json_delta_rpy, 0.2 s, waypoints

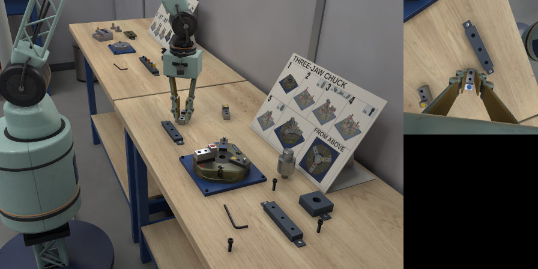R 527 -108 31, 0 0 -100, -82 58 0, 24. Base. Camera 53 -1352 717, 35 79 -50, 92 -39 3

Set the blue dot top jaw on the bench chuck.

{"arm": {"position": {"x": 0.6, "y": -5.4, "z": 9.0}, "rotation": {"roll": 0.0, "pitch": 0.0, "yaw": -3.3}, "grip": 0.00}, "base": {"forward": -0.1, "left": 0.0, "turn_left": 0.0}}
